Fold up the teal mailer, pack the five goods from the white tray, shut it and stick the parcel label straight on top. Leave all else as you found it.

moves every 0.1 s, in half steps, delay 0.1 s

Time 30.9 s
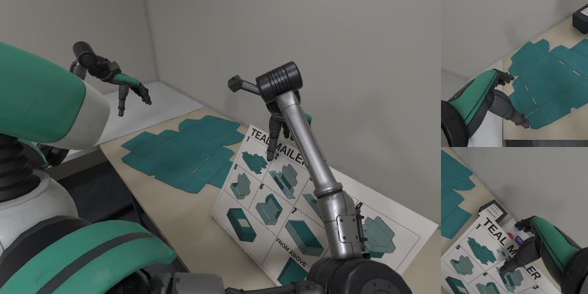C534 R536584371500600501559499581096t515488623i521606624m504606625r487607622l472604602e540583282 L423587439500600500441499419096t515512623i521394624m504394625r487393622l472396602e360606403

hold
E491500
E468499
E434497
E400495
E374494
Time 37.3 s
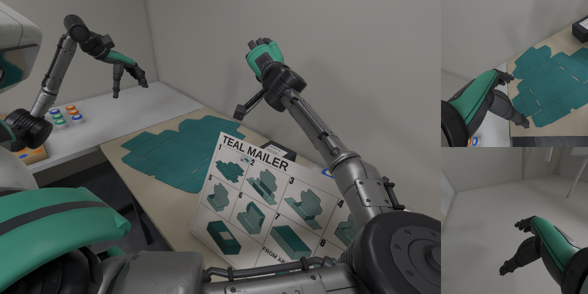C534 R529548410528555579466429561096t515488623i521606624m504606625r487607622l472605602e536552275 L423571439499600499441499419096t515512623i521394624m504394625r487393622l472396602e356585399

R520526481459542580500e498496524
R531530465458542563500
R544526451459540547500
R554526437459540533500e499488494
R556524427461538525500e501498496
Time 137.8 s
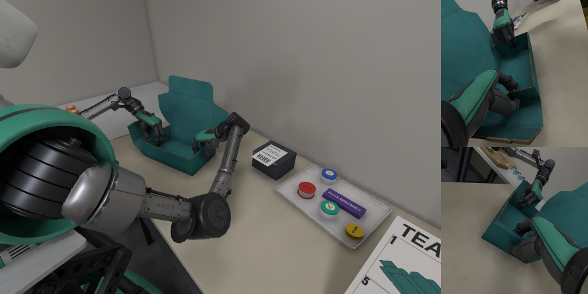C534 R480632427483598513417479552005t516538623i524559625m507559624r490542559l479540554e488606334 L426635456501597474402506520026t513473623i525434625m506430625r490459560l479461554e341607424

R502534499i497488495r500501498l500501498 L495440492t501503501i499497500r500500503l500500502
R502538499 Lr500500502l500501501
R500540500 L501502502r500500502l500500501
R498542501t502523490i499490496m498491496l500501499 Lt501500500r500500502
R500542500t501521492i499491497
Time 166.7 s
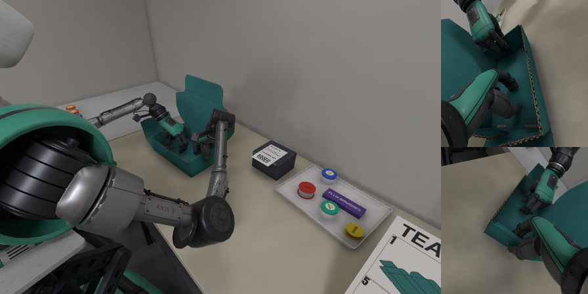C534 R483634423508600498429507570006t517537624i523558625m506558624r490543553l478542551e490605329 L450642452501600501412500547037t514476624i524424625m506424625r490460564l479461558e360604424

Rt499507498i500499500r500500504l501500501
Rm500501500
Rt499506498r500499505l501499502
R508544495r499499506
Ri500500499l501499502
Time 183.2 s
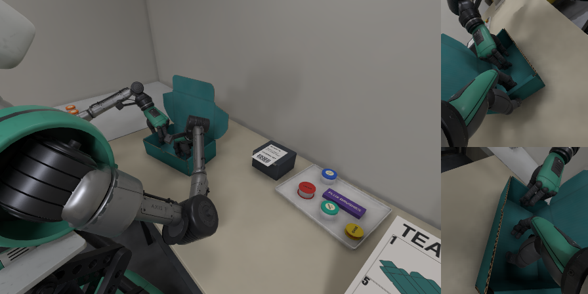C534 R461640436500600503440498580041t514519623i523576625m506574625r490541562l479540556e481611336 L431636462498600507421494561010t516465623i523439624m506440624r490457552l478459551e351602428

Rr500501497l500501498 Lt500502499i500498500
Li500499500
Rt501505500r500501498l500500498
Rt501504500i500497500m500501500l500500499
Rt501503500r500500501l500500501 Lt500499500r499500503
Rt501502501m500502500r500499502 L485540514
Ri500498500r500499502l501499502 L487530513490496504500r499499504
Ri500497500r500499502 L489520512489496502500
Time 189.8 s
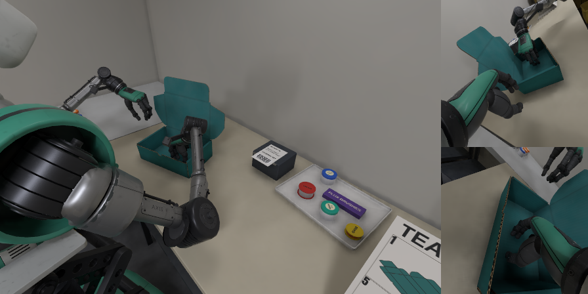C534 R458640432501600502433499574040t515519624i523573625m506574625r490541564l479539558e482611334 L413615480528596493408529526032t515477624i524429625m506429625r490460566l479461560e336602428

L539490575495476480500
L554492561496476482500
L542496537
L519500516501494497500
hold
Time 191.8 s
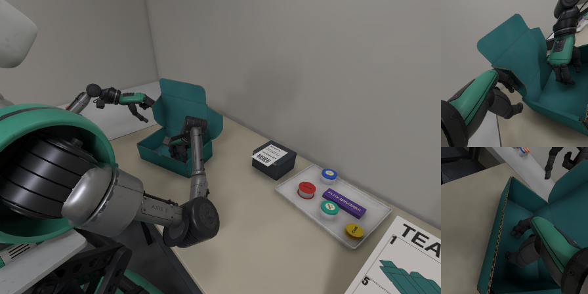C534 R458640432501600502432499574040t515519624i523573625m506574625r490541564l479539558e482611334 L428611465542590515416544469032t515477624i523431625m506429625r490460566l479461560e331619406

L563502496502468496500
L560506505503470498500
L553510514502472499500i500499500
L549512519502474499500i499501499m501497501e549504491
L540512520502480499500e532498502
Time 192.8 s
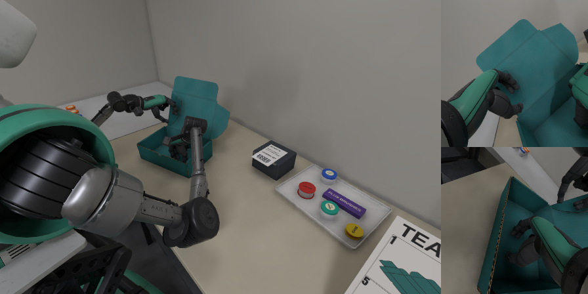C534 R458640432501600502433499574040t515519624i523573625m506574625r490541564l479539558e482611334 L446613468537587532434549443032t515477624i524429625m506432625r490460566l479461560e348623402

Lm500494502
L501504506499502503500m500494501
L485498502498516504500
L465492501496530505500m500494501
L450492503497536507500
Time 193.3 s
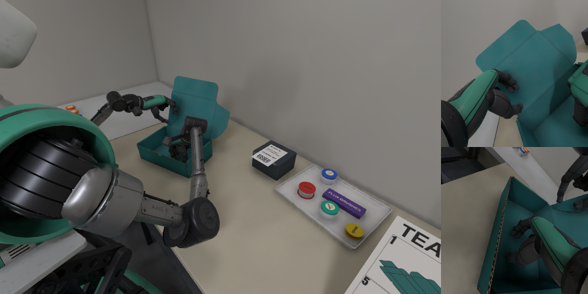C534 R458640432501600502433499574040t515520624i523574625m506575625r490541564l479539558e482611334 L444612467538588529430548448034t515477624i524429625m506428626r490460566l479461560e342621405

L445494506497538507500
L441496511497538507500m500499500
L436496514496538505500m500501500
L423494517496538505500
L419486517496532505500t500504500i500496500m500499499
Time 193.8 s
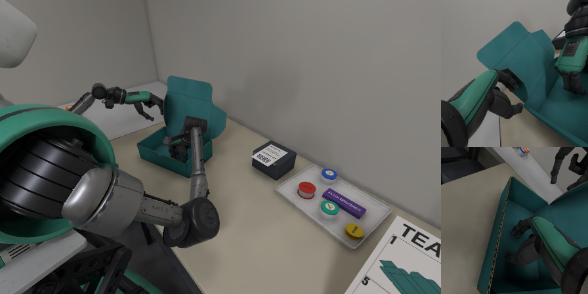C534 R458640432501600502433499574040t515519624i523573625m506575625r490541564l479539558e482611334 L428609467542590514415544472035t515477624i524429625m506426626r490460566l479461560e324613413

L458454519496510505500t500505500i500495500
L506426517495486508500
L536412513495472508500
L544412510495468508500
L548416505494468506500e572468547
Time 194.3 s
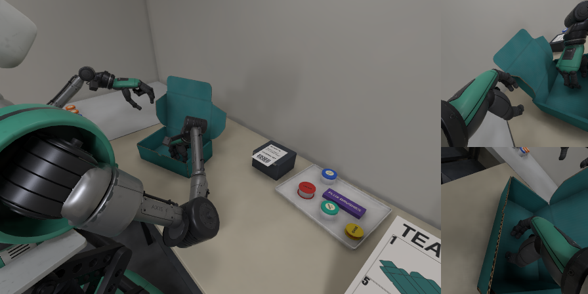C534 R458640432501600502433499574040t515519624i523573625m506574625r490541564l479539558e482611334 L424593470537592513414539467042t515482624i524424625m506424625r490460566l479461560e328605424

L550422502494466506500e581466544
L556430499495466508500
L558436499497466507500
L559444501496466505500
L560454505496466505500
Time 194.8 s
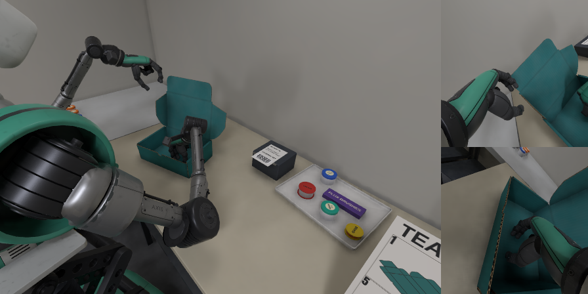C534 R458640432501600502433499574040t515519624i523573625m506574625r490541564l479539558e482611334 L437574470527595518426532441043t515482624i524424625m506424625r490460566l479461560e349594434

L561464511497466507500
L562474516495468508500
L561488519495468508500
L554500518497470507500e556456499
L532506513498480504500e529470501
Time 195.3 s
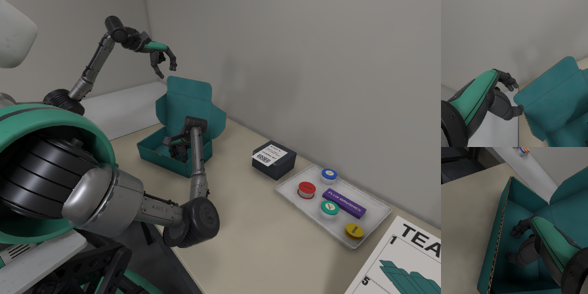C534 R458640432501600502433499574040t515519624i523573625m506574625r490541564l479539558e482611334 L451566473515597520445525420043t515482624i524424625m506424625r490460566l479461560e369581435

L512504509
hold
hold
hold
hold
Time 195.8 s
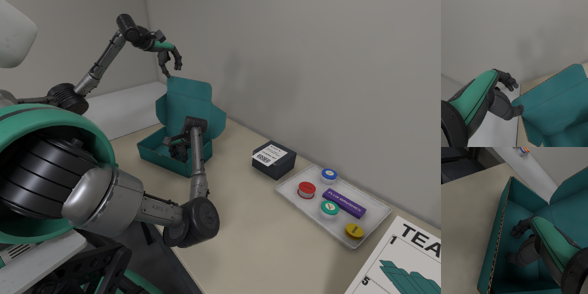C534 R458640432501600502433499574040t515519624i523573625m506574625r490541564l479539558e482611334 L453567473513597521450524417043t515482624i524424625m506424625r490460566l479461560e370579435

L503504505
L503506505
hold
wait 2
L507530512t500496500i500504500m500504500
L511554517t501490499m500504499r500500499l500500499
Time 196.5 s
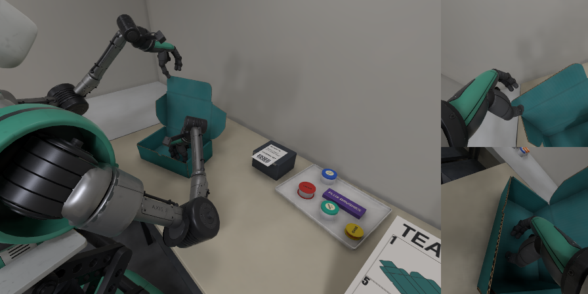C534 R458640432501600502433499574040t515519624i523573625m506574625r490541564l479539558e482611334 L454567474513597521450524417042t515482624i524425625m506424625r490460566l479461560e369580435

L509556515t500498500i500501500m500502500l501500500
L506538510t500497500i500504500m500504500
L503520505502500499500t499498501l500500501
L501508502503500498500m500505500
L500504500505500497500t500496500i500504500m500505500
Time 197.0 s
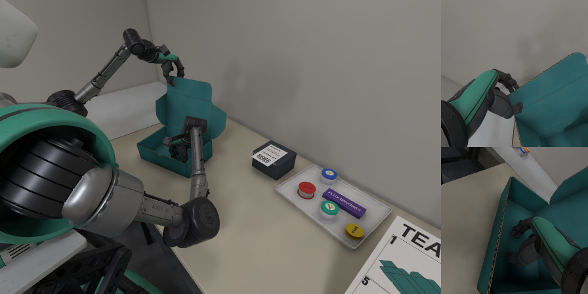C534 R458640432501600502433499574040t515519624i523573625m506574625r490541564l479539558e482611334 L455577475513597521450525417029t515475624i524431625m506431625r490460566l479461560e367585434

L500504500505500497500t500495500i500504500m500504500
L499504498505500497500t500495500i500504500m500505500
L498504497508500495500t500496500i500504500m500505500
L495504492514500492500t500496500i500504500m500505500
L492506486519500488500t500495500i500504500m500505500
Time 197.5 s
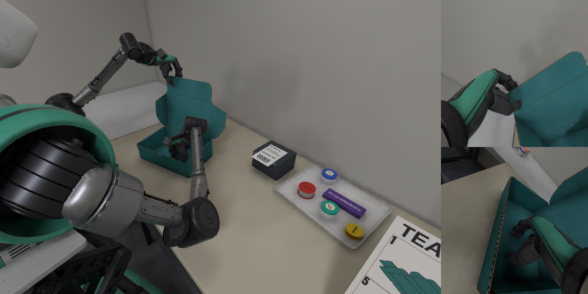C534 R458640432501600502433499574040t515519624i523573625m506574625r490541564l479539558e482611334 L454577474517594528451533419016t515469625i524436625m506438625r490460566l478461560e363589434

L488508481525500484500t500495500i500504500m500505500
L486514478531500481500t500495500i500504500m500505500
L487518475532500480500t500495500i500504500m500501500
L488520477531500481500t500495500m500499500e444534485
L490526480531500481500t501489496i499506498m500506497l500500499
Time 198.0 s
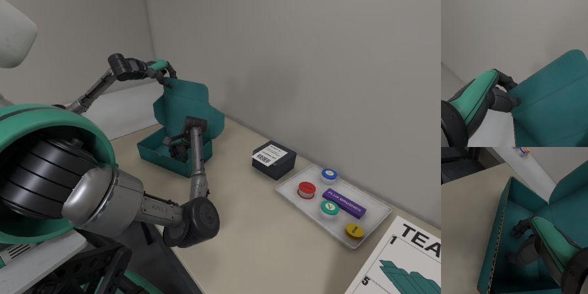C534 R458640432501600502433499574040t515519624i523573625m506574625r490541564l479539558e482611334 L450578469531580551458560431005t515462625i524440626m506443626r490460566l478461560e351599430

L491532485531500481500t503475488i497516494m499515493r500500498l501500497
L492538486531500481500t506463477i495525489m498522488r500500497
L494542490532500483500t506464477i495524489m498522487l501499497
L497546495532500483500m498523486r500500497l501500497
L499550498529500482500t506468480m498524486r500500497l500500498e467526473
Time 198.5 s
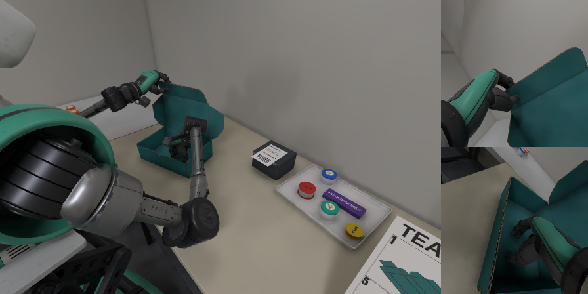C534 R458640432501600502433499574040t515520624i523574625m506575625r490541564l479539558e482611334 L447582464543555572471584453000t515454622i523443625m506443625r491460563l479460556e339607424

L501552502525500484500t506467478i497521490m499523487l500500498e475520478
L503550505522500486500r499500497l500500498
L505542508516498492500
L504534510510498496500i499520491r500499497l500499498
L504526510
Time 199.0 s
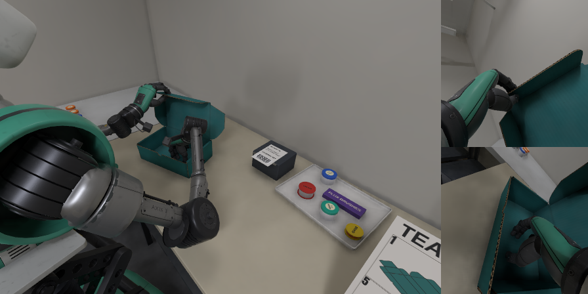C534 R458640432501600502433499574040t515520624i523574625m506575625r490541564l479539558e482611334 L447588462549532581482595474000t514455622i520443624m506444625r490460559l479460553e335611419

L504518510498500501500t505472485i499515494m499517492r500499499
L503506505t501490496i499505498m500506498r500501501l500501501
L499492498t499500500i499499500m498500500
L484478474t499500499i499498500m497498500
L472470454t500501499i499498500m499498500
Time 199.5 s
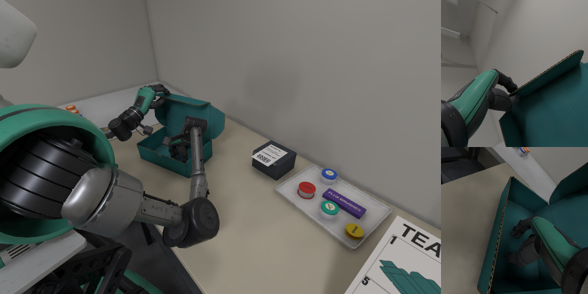C534 R458640432501600502433499574040t515519624i523573625m506575625r490541564l479539558e482611334 L446587461549530581483595475000t515457623i521442625m506442625r490460558l478460553e333611419

L476478465t500502500i499498500m499498500
L491492489t500508500i499494500m499495499r500500501l500500501
Lt500515501i501486500m500488499r500500502l501501502
Lt500520502i502481500m501482499r499499505l501501503
Lt500516502i503486501m501482499l501501503
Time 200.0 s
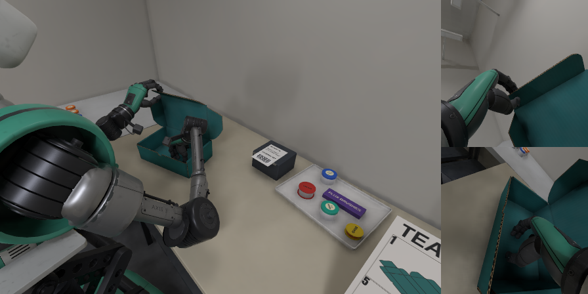C534 R458640432501600502433499574040t515519624i523573625m506574625r490541564l479539558e482611334 L442583454549531581482595474022t514468623i521431625m505432625r490461560l479461555e331611418

Lt501510501i502495501m501488499r500500503
Li501502500m501497500r500500502l500500502
Lm500505501r500500502
R501530494 L504504502498500501500t500501500
R499500491 L505510492493502511500m500505501r500500502l500499501e501494506
